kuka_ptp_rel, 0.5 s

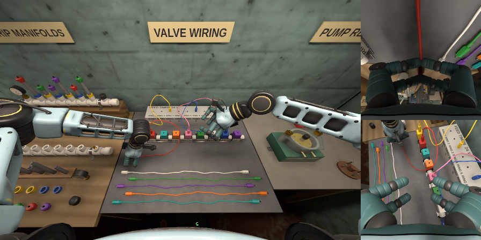R joints 90 66 -95 121 109 -48 59, 438 -94 197, 14 67 -73, 98 -22 -2, 39, tips 19 -28 112, 19 27 112, -19 27 112, -19 -27 112. L joints 95 39 -124 114 79 -87 86, 374 240 36, -8 44 -89, -99 -16 1, 0, tips 19 7 107, 19 -7 107, -19 -4 107, -19 5 107. Torso joints 693. Base. Head 0 49. Camera 132 -1 590, 66 0 -75, 0 -100 0

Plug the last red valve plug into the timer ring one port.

R: PTP_REL {A1 -8.79, A2 -2.74, A3 5.65, A4 -3.49, A5 14.02, A6 6.60, A7 -16.19}
R: GRIP(39.3)
L: PTP_REL {A1 5.09, A2 11.27, A3 6.34, A4 2.66, A5 10.03, A6 7.56, A7 -17.85}
L: GRIP(0.4)
L: SET_thumb({thumb_x 0.0, thumb_y -4.3, thumb_z -6.3})
L: SET_index({index_x 0.0, index_y 5.8, index_z -10.3})
L: SET_middle({middle_x 0.0, middle_y 5.9, middle_z -9.8})
L: SET_ring({ring_x 0.0, ring_y -5.9, ring_z -9.8})
SET_torso({t1 -2.4})
